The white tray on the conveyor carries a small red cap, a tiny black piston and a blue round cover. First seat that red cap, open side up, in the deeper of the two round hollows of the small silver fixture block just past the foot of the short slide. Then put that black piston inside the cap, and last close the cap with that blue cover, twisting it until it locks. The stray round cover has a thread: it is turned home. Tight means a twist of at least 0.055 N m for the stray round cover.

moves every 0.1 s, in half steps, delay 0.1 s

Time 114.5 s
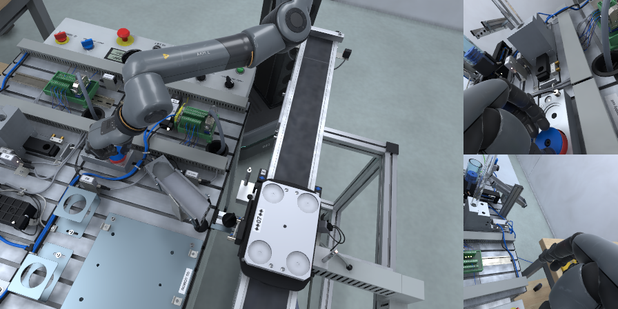C558 R417594458500600501413500450096t517487622i529606623m506607625r482607621e432566557 L446665355501600500599499511021t517470623i525433624m506431624r486458556e540617410

L500498500500490500500t500499500i500500501m500502500r500500501
L500498500500484500500r500500502
L500498500500482500500
L498498500500480500500t500500501i500501500r500501502
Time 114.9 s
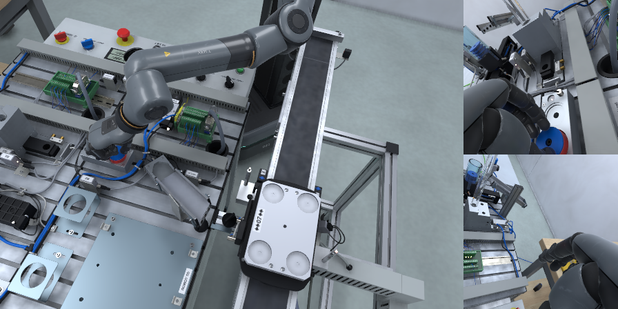C558 R417594458500600501413500450096t517487622i529606624m506607625r482607621e432566557 L447665355501600500598499520021t517470623i525433625m506432624r487458558e543618410

L498498500500478500500r500501502
L500498502500474500500t500499500i500502500m500502500r500501502
L500498502500472500500t500502500r500502507
L500498502498470500500
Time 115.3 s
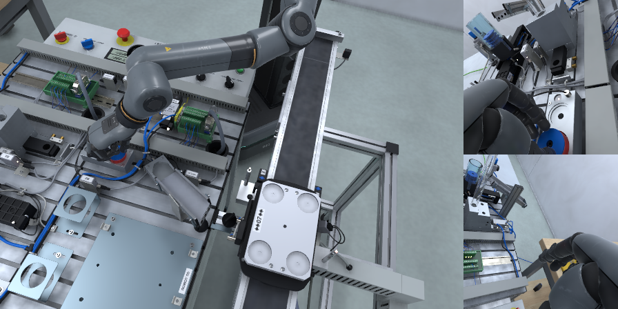C558 R417594458500600501413500450096t517487622i529606624m506607625r482607621e432566557 L446665355501600501594499534020t517470623i525434625m506433624r487459560e544620410

L500500500498468500500r500500506
L500502500500468500500
L498498500500466500500m500499500
L498498500500464500500m500501500
